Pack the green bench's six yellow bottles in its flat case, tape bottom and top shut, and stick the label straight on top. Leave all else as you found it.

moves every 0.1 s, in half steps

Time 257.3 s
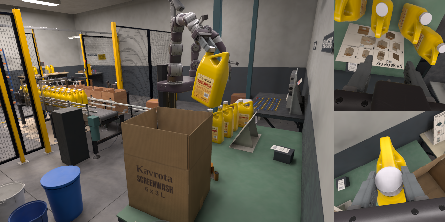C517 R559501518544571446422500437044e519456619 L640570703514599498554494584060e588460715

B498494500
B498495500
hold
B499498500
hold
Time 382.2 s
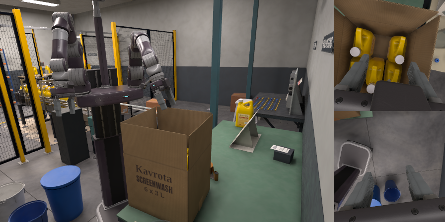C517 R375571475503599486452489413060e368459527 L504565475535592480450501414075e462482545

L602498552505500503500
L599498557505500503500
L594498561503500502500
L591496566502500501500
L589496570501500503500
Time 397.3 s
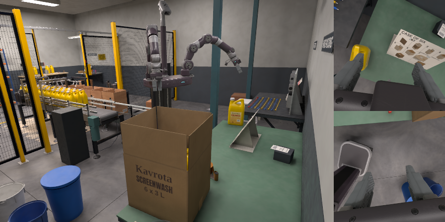C517 R480571614503599486453489413060e472459665 L678558739539589478466492406093e594473743

L396530502507476527500
L394530501508478529500
L393528503509478527500
L393528503510478525500
L393528503510478525500
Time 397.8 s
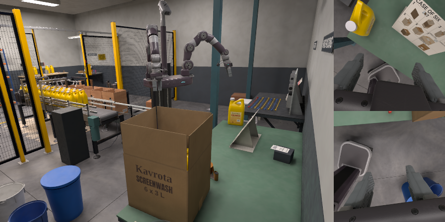C517 R480571614502599486453489413060e472459665 L651566739522597491488494401093e583467740

L394528501512478526500
L402526504512480523500
L437516504507488516500
L473506502
hold
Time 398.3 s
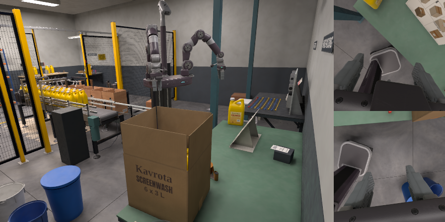C517 R480571614503599486453489413060e472459665 L632571739508600500502500400093e578465738

hold
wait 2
L499498502
hold
L499500502
hold
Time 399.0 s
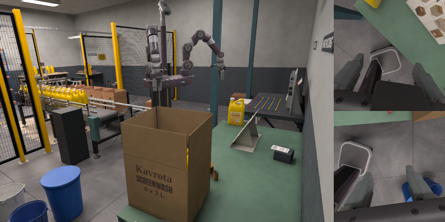C517 R480571614503599486453489413060e472459665 L632571740507600500502500400093e578465738

hold
hold
L524524522497508493481
L551550543493516489500
L564562556492518486500
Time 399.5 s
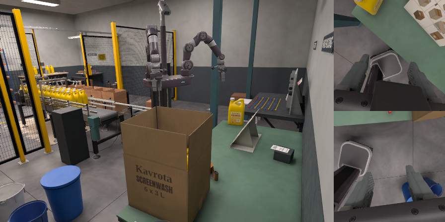C517 R480571614503599486453489413060e472459665 L639578745512599496494496400074e584468741

L566562557493520484500
L562562559494520482500
L558560563495520481500
L552558564498520480500
L550556568499520478500
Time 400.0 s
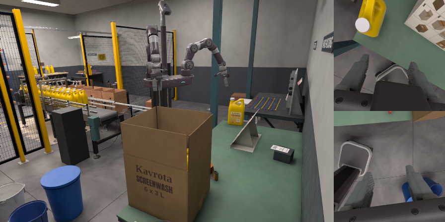C517 R480571614503599486453489413060e472459665 L655594761524596487475493403074e598483753

L549556570501518479500
L548556571501518479500
L544556574502518478500
L540552569504518479500
L524532545502510485500
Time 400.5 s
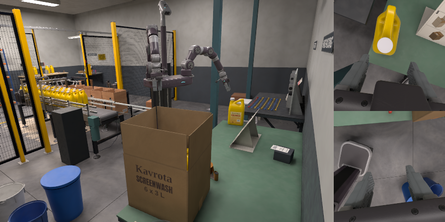C517 R480570614503599486453489413060e472459665 L666609778537591482459499409074e603503766

L508510517
L499498502502500497500
hold
L501504498
L515538495
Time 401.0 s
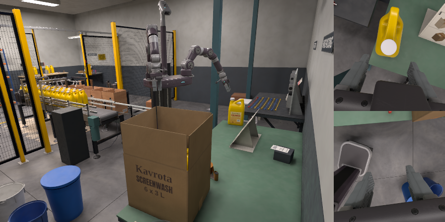C517 R480571614503599486453489413060e472459665 L667611779539590483459500409074e604506767

L529572492
L531578491
L527566491
L520550494
L514544492
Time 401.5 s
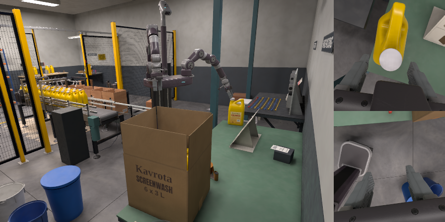C517 R481570614503599486453489413060e472459665 L674629777538591483459500409074e610522767

L512540491
L511540493
L507524497
L501508498
hold
